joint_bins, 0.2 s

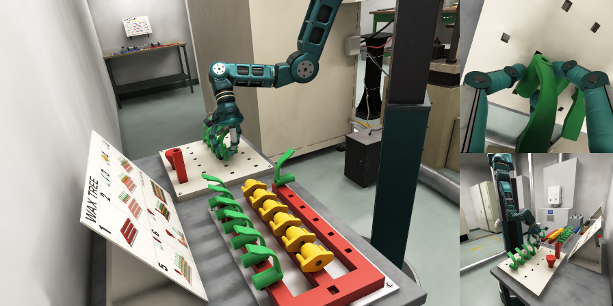R joints -28 14 86 39 -105 78, 388 236 935, 10 4 -99, 72 -69 4, 36, tips 0 -23 154, 24 14 155, -24 14 155. Torso joints 843. Base. Camera -58 1035 1369, 43 -78 -44, -90 -43 -13

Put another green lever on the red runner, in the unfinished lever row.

114 125 151 132 115 154 36 128 128 128 128 128 128 128 128 128 128 128 128 128
